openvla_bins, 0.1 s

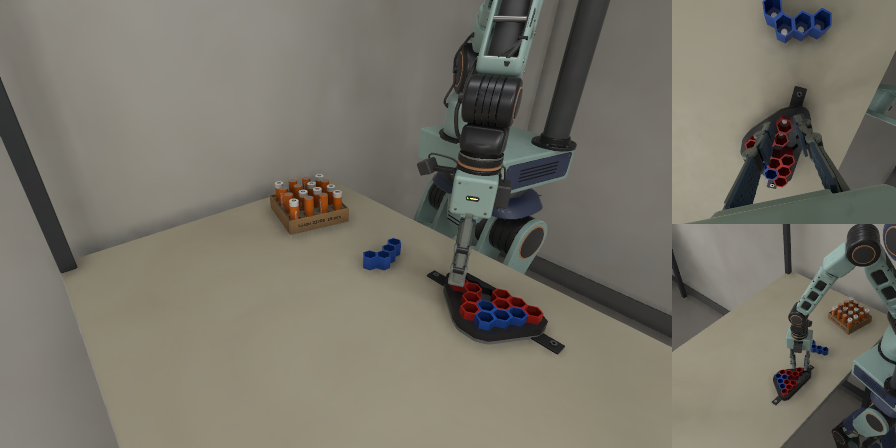R 214 74 676, 0 87 49, 36 -46 81, 36. Base. Camera 462, 0 -87 -50

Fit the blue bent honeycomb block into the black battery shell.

128 116 121 128 128 128 66 128 128 128
